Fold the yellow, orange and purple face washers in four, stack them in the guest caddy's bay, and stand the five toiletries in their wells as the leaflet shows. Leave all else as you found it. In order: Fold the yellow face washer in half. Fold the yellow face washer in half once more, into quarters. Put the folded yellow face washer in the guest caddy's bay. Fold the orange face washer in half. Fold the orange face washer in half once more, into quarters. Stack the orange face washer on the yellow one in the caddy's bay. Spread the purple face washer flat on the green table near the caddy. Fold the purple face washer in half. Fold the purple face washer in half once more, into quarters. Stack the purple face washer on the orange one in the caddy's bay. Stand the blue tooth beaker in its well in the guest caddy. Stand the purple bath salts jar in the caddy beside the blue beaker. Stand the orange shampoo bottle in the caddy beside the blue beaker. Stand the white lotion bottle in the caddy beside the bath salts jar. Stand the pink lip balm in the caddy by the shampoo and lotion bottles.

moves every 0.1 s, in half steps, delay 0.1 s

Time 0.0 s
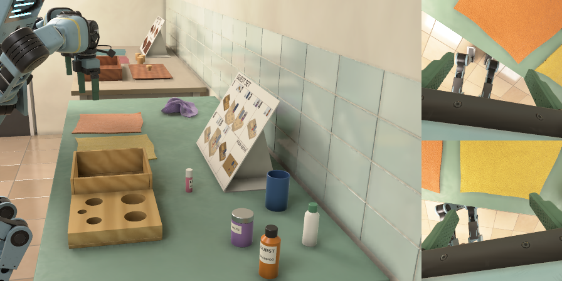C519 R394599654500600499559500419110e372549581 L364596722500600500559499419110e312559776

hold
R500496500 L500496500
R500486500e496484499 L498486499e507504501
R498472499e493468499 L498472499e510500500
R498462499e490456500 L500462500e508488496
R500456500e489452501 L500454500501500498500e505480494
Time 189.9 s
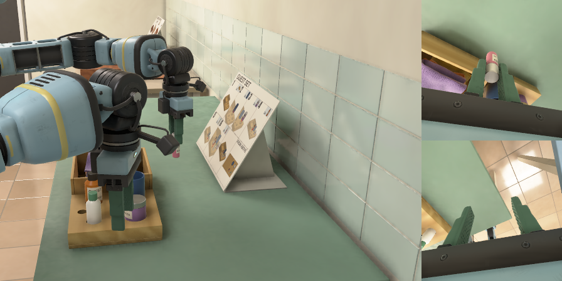C519 R462596435500600500497500400059e409552380 L475603559501600500550500414019e409550599

L428486436500492500500e488480516
L424494432500490500500e493484509
L421500429499490502500
L421504429499490502500
L423498429499490502500
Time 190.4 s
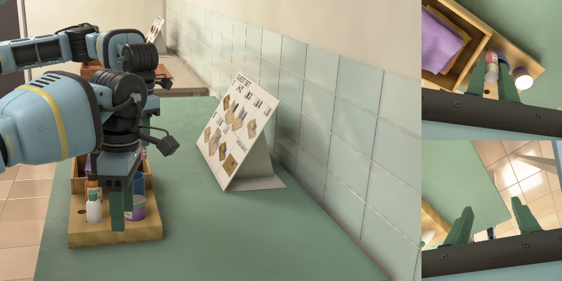C519 R462596435500600500497500400059e409552380 L454600542501600500558500418019e407546603

L423500429499492502500
L423500429500492500500
L422500431500490500500e515490468
L424502432499490502500e516488464
L432502438499492502500e515486461
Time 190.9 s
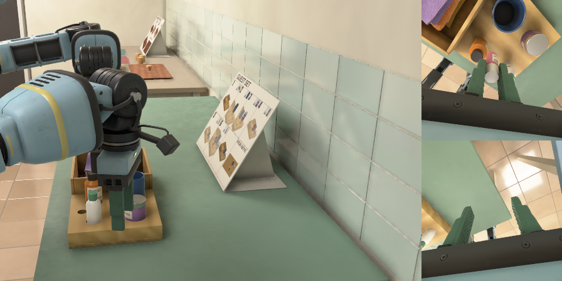C519 R462596435500600500497500400059e409552380 L432600523501600501565500424019e409544597

L449500455500494500500e513494467
L468500470e509498479
L484502485499498502500e503498492
hold
hold
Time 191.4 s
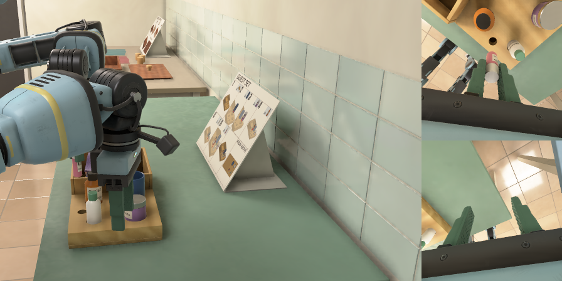C519 R463596435500600500497500400059e409552380 L422600514501600500568500427019e412542590

hold
L503512500
L506528499
L506552502
L506570502
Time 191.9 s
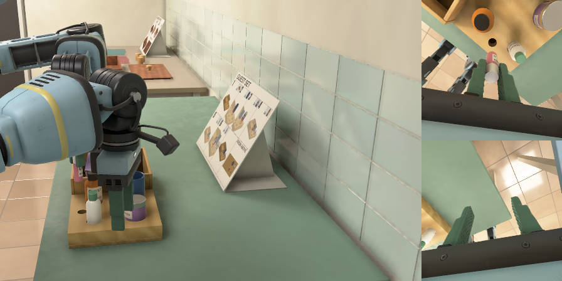C519 R462596435500600500497500400059e409552380 L423604514500600500568500427019e412544590

L503572500
L500560500500500500500
L500540500
L500522500
L500510500
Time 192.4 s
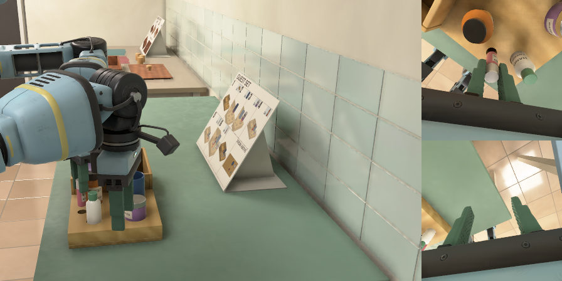C519 R462596435500600500497500400059e409552380 L423620514500600500568500427019e414553589

hold
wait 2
L500502500
L499506502
L499510502
L500510500
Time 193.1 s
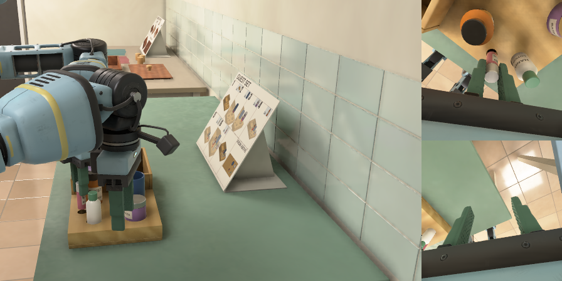C519 R462596435500600500497500400059e409552380 L423622514500600500568500427019e414555589

L500510500
L500512500
L500512500
L500510500
L500510500
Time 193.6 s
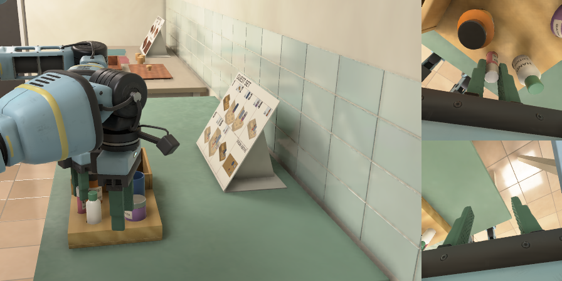C519 R462596435500600500497500400059e409552380 L423625514500600500568500427019e414556589

L500512500
L500512500
L500512500
L500510500
L500510500
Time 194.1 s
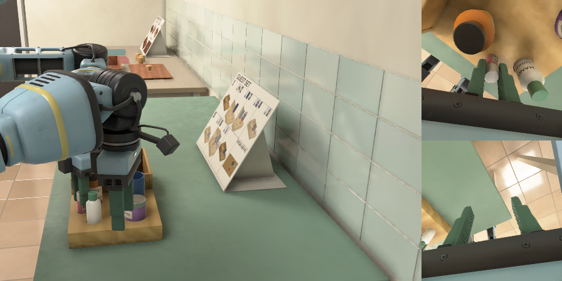C519 R462596435500600500497500400059e409552380 L423628514500600500568500427019e414558589

L498512499
L498512499
L500510500
L500510500
L500510500
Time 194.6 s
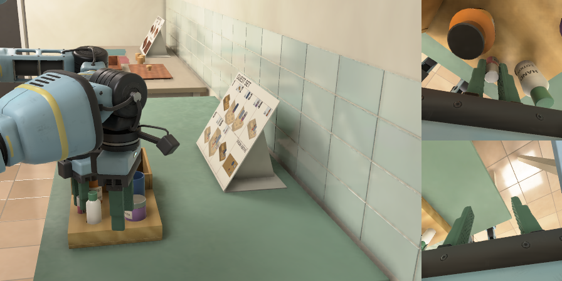C519 R462596435500600500497500400059e409552380 L423631514500600500568500427019e414560589

L500508500
hold
L500500500
hold
hold
hold
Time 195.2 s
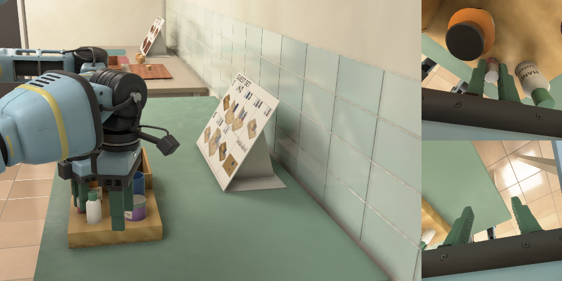C519 R462596435500600500497500400059e409552380 L423631514500600500568500427019e414560588

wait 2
L500500500500500500510
hold
L500500500500500500511
hold
L500500500500500500504
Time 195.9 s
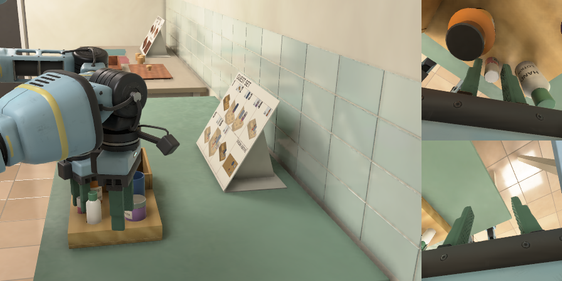C519 R462596435500600500497500400059e409552380 L423631514500600500568500427030e414560589

hold
L500498500
L500492500
L502484501
L502468501
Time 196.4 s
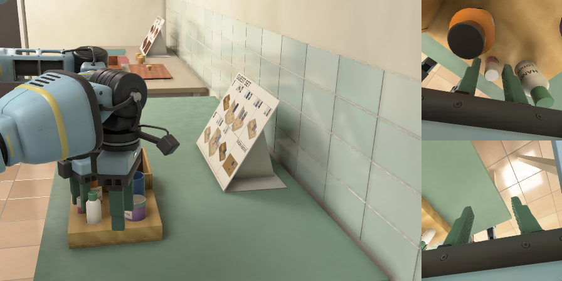C519 R462596435500600500497500400059e409552380 L423630514500600500568500427034e414560589

L500448500500500500511
L498432503
L495426509499500502527
L487430526
L480436545502500501511
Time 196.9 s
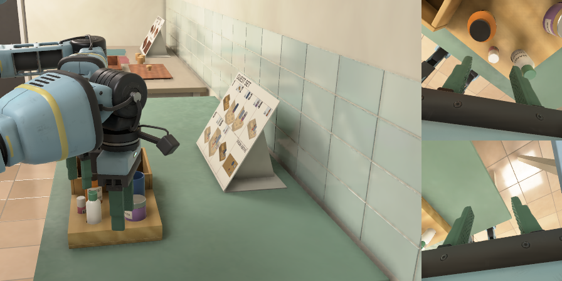C519 R462596435500600500497500400059e409552380 L422614516500600500568500427062e413552591

L473444560
L468450566e460468563
L472462554
L481474536
L491488518
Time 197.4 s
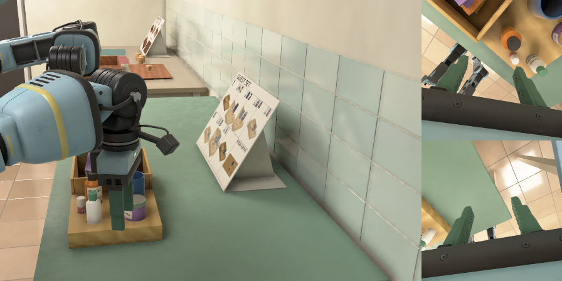C519 R462596435500600500497500400059e409552380 L415600531500600500568500427070e404544606

hold
hold
hold
hold
hold
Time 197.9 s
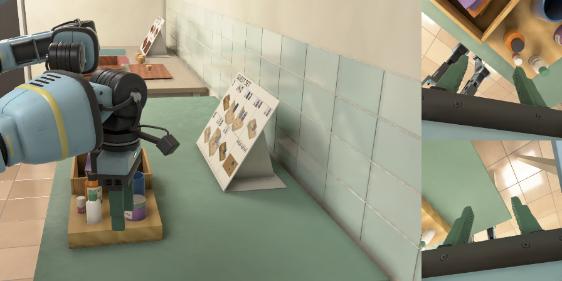C519 R462596435500600500497500400059e409552380 L415599532500600500568500427070e403543608

hold
hold
hold
hold
hold
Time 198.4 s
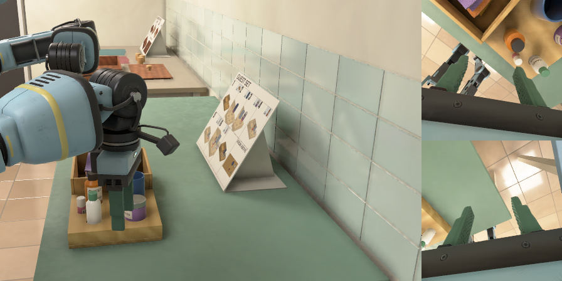C519 R462596435500600500497500400059e409552380 L415599532500600500568501427070e403543608

done
